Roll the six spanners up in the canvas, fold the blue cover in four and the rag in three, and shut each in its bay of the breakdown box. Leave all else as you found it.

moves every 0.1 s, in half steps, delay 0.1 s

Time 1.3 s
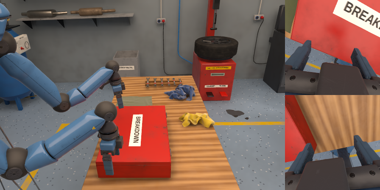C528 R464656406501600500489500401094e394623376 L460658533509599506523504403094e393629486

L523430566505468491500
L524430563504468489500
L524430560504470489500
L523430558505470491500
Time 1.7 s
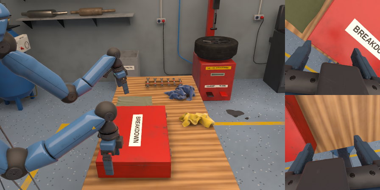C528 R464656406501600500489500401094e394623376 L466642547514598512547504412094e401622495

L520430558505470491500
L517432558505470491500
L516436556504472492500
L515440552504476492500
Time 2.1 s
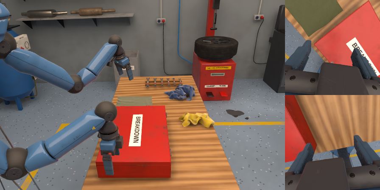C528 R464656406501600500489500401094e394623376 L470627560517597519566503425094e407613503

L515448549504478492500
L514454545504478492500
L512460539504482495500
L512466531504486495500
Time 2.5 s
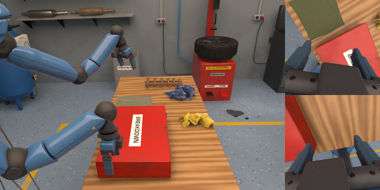C528 R464656406501600500489500401094e394623376 L473616571519595525578501438094e412603510

L510474523502488496500
L507482515500492497500
L503490508
hold
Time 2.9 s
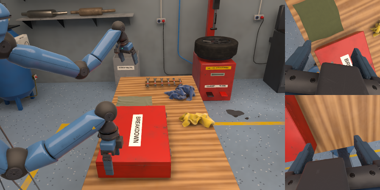C528 R464656406501600500489500401094e394623376 L476611576519594527583499444094e414598514

hold
L500500500
hold
L499500498
L495504494500498500496
L490512487
L486518478497496500492
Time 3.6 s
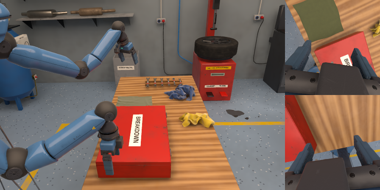C528 R464656406501600500489500401094e394623376 L475611575519594527583499444094e414598513

L481524469494494499500
L476528463494492499495
L472536458494490499500
L470542452492490499494
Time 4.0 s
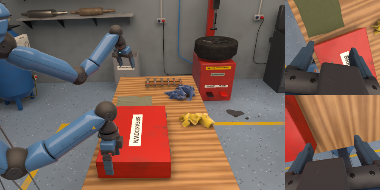C528 R464656406501600500489500401094e394623376 L471617569518595525585497448081e411605510

L469546448492490499500
L476536460494492499500
L489518483497496500500
hold
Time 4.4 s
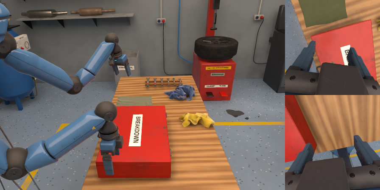C528 R464656406501600500489500401094e394622376 L465626559518596521589494455075e405615503

hold
hold
L498502497499498498495
L493520485494494492500
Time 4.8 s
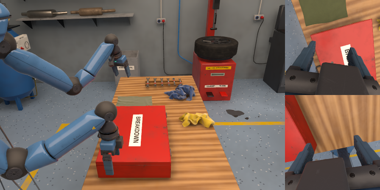C528 R464656406501600500489500401094e394623376 L465627559517596521589494455075e405615503

L491540472489490483490
L487548464487488480500
L487546464487486480495
L487546464487486480500
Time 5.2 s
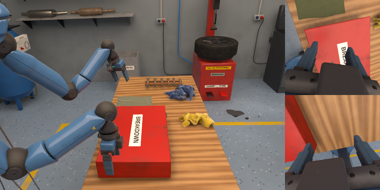C528 R464656406501600500489500401094e394623376 L463635552528595515591479464060e396624497

L485548461487486480496
L472548454489488489500
L457546448490492497495
L451542440490492500500
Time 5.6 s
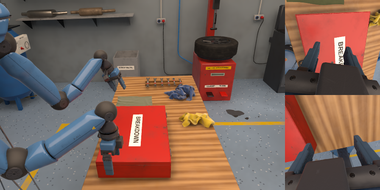C528 R464656406501600500489500401094e394623376 L459645544537592511591467474056e387630490

L450542435488492501496
L450546435491492502500
L449550438491492502496
L448548437490492503500
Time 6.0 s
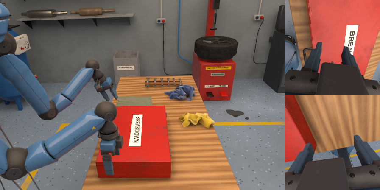C528 R464656406501600500489500401094e394622376 L448655530536593506592465483047e375637478

L450544435488492501495
L451544437490492500500
L450548435491492502496
L450548432491492502500
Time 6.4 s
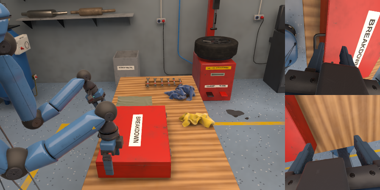C528 R464656406501600500489500401094e394622376 L437665516535594501593465491038e362640465

L454544437491494502500
L472526464494496499500
L491508489497498500500
hold
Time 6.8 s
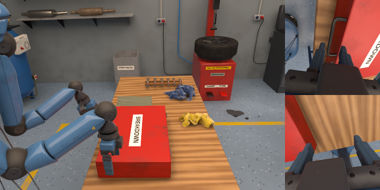C528 R464656406501600500489500401094e394622376 L428674504535594498594465498034e349640454

hold
hold
L503518500500500500497
L506536498501500502494
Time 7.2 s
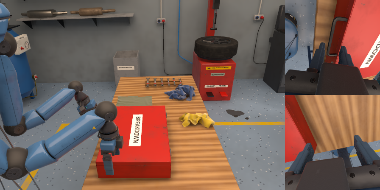C528 R464656406501600500489500401094e394623376 L428674504534594497594466498034e349640454

L508540497
L508538497
L507534499
L508526501
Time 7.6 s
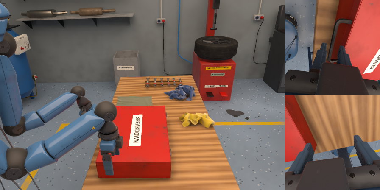C528 R464656406501600500489500401094e394623376 L430684503533594498594466498028e349639454

L508522501
L510522500
L513522500
L513522500
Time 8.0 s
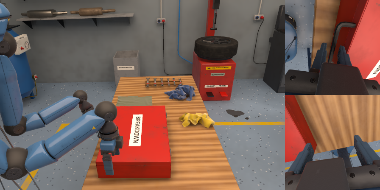C528 R464656406501600500489500401094e394623376 L432689503534594498594466498028e350640455

L506514501
hold
hold
hold
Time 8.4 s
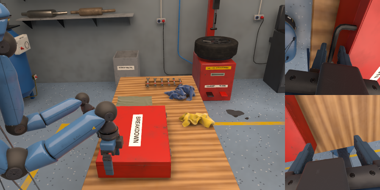C528 R464656406501600500489500401094e394623376 L434692504534594498594466498028e350640456

hold
L500500500500500500495
hold
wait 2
L500498500500500500495
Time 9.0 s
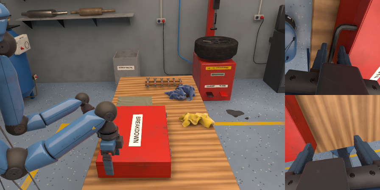C528 R464656406501600500489500401094e394623376 L434692504534594498594466498023e350640456

hold
L500500500500500500495
hold
L502500499502500499496
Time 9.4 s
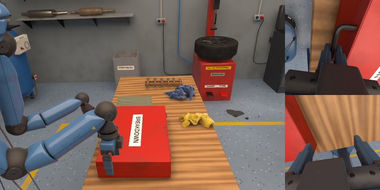C528 R464656406501600500489500401094e394623376 L433692504533594498594466498013e350640456

hold
L503498500500500500497
hold
hold
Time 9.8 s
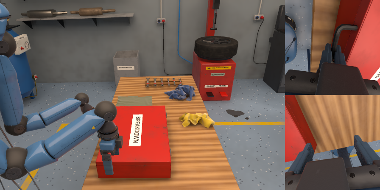C528 R464656406501600500489500401094e394623376 L433692504533594498594466497010e350640455

hold
L502490499499498498500
L499482498498498497500
L500472497498498494500
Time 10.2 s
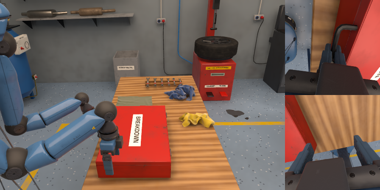C528 R464656406501600500489500401094e394623376 L433691504534594498594466497010e350640455

L502464496
L503458498499498496500
L506452498499498493500
L508446497499498493500
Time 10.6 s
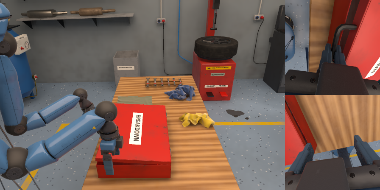C528 R464656406501600500489500401094e394623376 L434682503538593497593462497010e350640455

L510440497499498493500
L513432497500498490500
L519424498499498488500
L523422497500498490500
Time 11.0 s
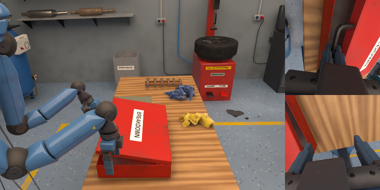C528 R464656406501600500489500401094e394622376 L437668503543590497590457497010e352640457

L528422496500498490500
L529424498499498488500
L530428499499498488500
L533430500501498489500
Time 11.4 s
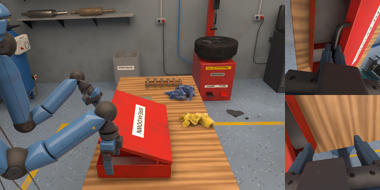C528 R464656406501600500489500401094e394623376 L442654503549587496587451497010e357640460

L536430500501498489500
L544430501499498488500
L548432500499498488500
L551434501499498488500
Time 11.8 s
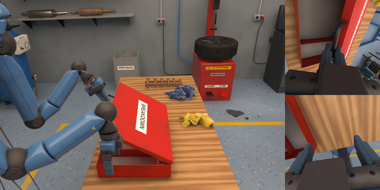C528 R464656406501600500489500401094e394623376 L450639503555583496583445498010e365640467

L556436500500498490500
L558438500501498489500
L558444500499498488500
L560448499499498488500
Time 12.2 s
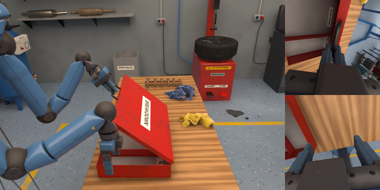C528 R464656406501600500489500401094e394622376 L462625502561579496579439498010e378637474

L561450500500498490500
L562452502500498490500
L564454504499498488500
L566458504499498488500
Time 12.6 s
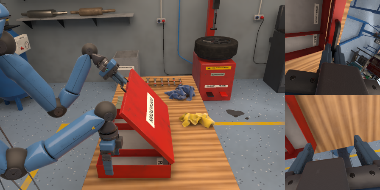C528 R464656406501600500489500401094e394623376 L475614502567574496574433498010e389633479

L568462503500498490500
L571466503499498493500
L574468503501498494500
R501500502 L575472505
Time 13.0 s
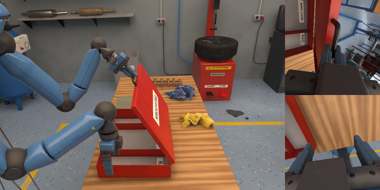C528 R464656406501600500489500401094e394623376 L489605501571570495570429498010e400627482

L576476507
L576480507499498498500
L576482504
L576484504
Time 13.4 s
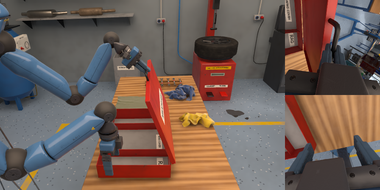C528 R464656406501600500489500401094e394623376 L505599500572570496570428498010e412619483

L576488504
L575490505
L573494506
L563498506
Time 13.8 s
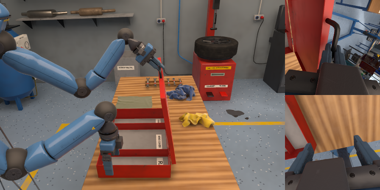C528 R464656406501600500489500401094e394623376 L522596500572570495570428498010e422610483

L549502508
L537504509
L529504511
L516504511
